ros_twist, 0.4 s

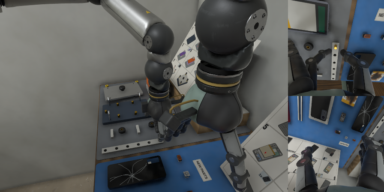R 398 -221 193, 0 0 -100, 0 100 0, 126, tips 0 -75 145, 23 74 147, 0 74 147, -23 74 147. L 459 -11 46, 0 0 -100, -41 -91 0, 22, tips 0 21 145, 23 -102 130, 0 -19 147, -23 -101 131. Base. Camera 188 -349 464, 46 71 -53, 82 -57 -5

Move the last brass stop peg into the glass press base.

right_twist: {linear: {x: 0.000, y: 0.000, z: 0.000}, angular: {x: 0.00, y: 0.00, z: 0.00}}
right_gripper: {position: 0.126}
right_thumb: {thumb_x: 0.000, thumb_y: 0.000, thumb_z: 0.000}
right_index: {index_x: 0.000, index_y: 0.000, index_z: 0.000}
right_middle: {middle_x: 0.000, middle_y: 0.000, middle_z: 0.000}
right_ring: {ring_x: 0.000, ring_y: 0.000, ring_z: 0.000}
left_twist: {linear: {x: 0.009, y: 0.001, z: -0.041}, angular: {x: 0.00, y: 0.00, z: 0.00}}
left_gripper: {position: 0.011}
left_thumb: {thumb_x: 0.000, thumb_y: -0.014, thumb_z: -0.005}
left_index: {index_x: 0.000, index_y: 0.003, index_z: 0.003}
left_middle: {middle_x: 0.000, middle_y: 0.023, middle_z: -0.007}
left_ring: {ring_x: 0.000, ring_y: 0.004, ring_z: 0.006}
cmd_vel: {linear: {x: 0.000, y: 0.000}, angular: {z: 0.000}}
